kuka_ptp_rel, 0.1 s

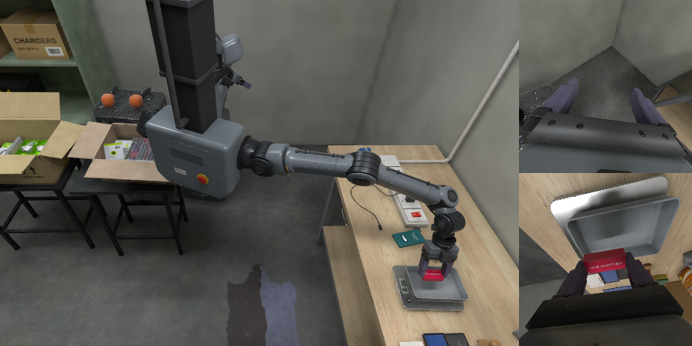R joints 5 109 -72 46 -59 39 -155, -15 -909 1000, -33 -13 -93, 37 -93 0, 68. L joints 46 -20 14 89 21 -88 128, 723 164 1099, 69 -32 -64, -42 -91 0, 94. Torso joints 396. Base. Camera -762 -538 2021, 66 26 -71, 39 -92 3

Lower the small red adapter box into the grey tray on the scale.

R: PTP_REL {A1 -0.24, A2 -1.51, A3 -0.16, A4 -0.42, A5 1.21, A6 -0.62, A7 1.07}
R: GRIP(62.2)
